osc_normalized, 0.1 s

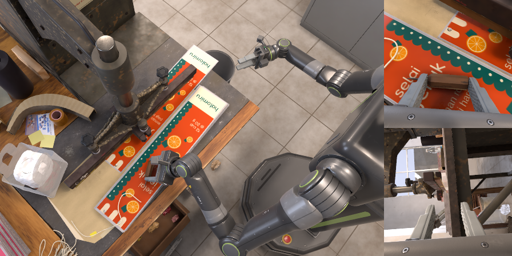R 589 -133 751, 41 91 0, 0 0 -100, 40. L 532 454 792, 56 34 -76, 52 -86 0, 63. Camera 250 590 1970, 22 -28 -93, -74 -68 3

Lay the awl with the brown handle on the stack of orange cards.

[0.000, 0.000, 0.000, 0.000, 0.000, 0.000, 0.28, 0.002, 0.000, -0.001, 0.000, 0.000, 0.000, -0.54]
